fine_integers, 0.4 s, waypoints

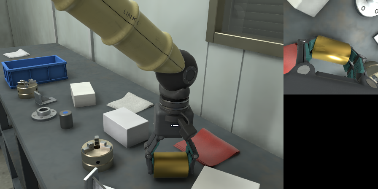R 713 -626 832, -1 0 -100, -85 53 1, 80. Camera 361 -1016 1219, 53 76 -37, 83 -56 1
71295,-62568,83195,15108,-27386,-84,7986

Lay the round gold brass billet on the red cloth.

74894,-62947,87037,17051,-26273,-128,7004
